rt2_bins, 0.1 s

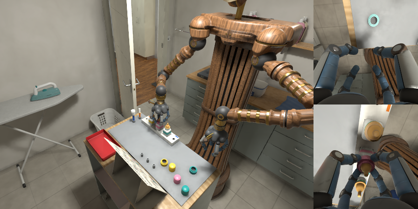R 458 -233 127, 1 0 -100, -84 55 0, 44, tips 0 -31 178, 32 -1 178, 0 32 178, -31 0 177. L 447 244 193, 0 0 -100, 66 -75 0, 65, tips 0 42 179, 42 0 179, 0 -42 179, -42 0 179. Base. Camera 1235 554 1058, -56 -60 -57, -74 67 2

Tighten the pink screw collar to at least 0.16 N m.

0 128 127 128 128 129 113 217 128 128 128 128 128 128 128 128 128 128 128 128 128 128 128 128 128 128 170 128 128 128 128 128 128 128 128 128 128 128 128 128 128 128
